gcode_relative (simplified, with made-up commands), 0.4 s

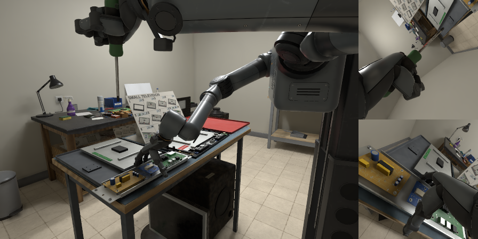R 536 202 21, -4 5 -100, 95 -31 -6, 96, tips 17 -26 116, 31 119 115, 6 120 117, -19 120 113. L 514 493 453, 88 45 -12, -44 89 13, 0, tips 23 -35 94, 25 -44 66, 6 -39 66, -13 -38 60. Base. Camera 195 796 370, 34 -91 -22, -94 -35 -1

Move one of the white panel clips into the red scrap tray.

T1 G91 G1 X-2.0 Y-1.3 Z30.7
